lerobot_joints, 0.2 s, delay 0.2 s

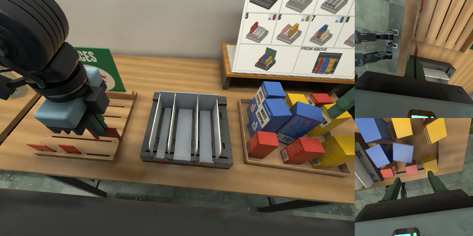R joints 131 70 -81 119 104 -106 52, 411 -341 1033, 0 0 -100, -1 -100 0, 70. L joints 146 50 -101 134 -71 86 -8, 353 187 994, 0 1 -100, 100 -1 0, 2. Torso joints 384. Base. Camera 195 6 1276, 58 5 -81, 8 -100 0
{"right_j1.pos": 131.4, "right_j2.pos": 69.8, "right_j3.pos": -81.2, "right_j4.pos": 119.2, "right_j5.pos": 104.3, "right_j6.pos": -105.7, "right_j7.pos": 52.1, "right_grip.pos": 64, "left_j1.pos": 145.5, "left_j2.pos": 49.6, "left_j3.pos": -100.8, "left_j4.pos": 134.2, "left_j5.pos": -70.6, "left_j6.pos": 85.6, "left_j7.pos": -8.2, "left_grip.pos": 2, "t1.pos": 383.9, "forward.pos": 0.0, "left.pos": 0.0, "turn_left.pos": 0.0}

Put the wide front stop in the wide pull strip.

{"right_j1.pos": 131.6, "right_j2.pos": 69.7, "right_j3.pos": -81.0, "right_j4.pos": 119.2, "right_j5.pos": 104.5, "right_j6.pos": -105.9, "right_j7.pos": 52.1, "right_grip.pos": 64, "left_j1.pos": 144.7, "left_j2.pos": 32.3, "left_j3.pos": -98.8, "left_j4.pos": 127.1, "left_j5.pos": -69.1, "left_j6.pos": 81.5, "left_j7.pos": 1.2, "left_grip.pos": 0, "t1.pos": 382.0, "forward.pos": 0.1, "left.pos": -0.2, "turn_left.pos": 0.0}
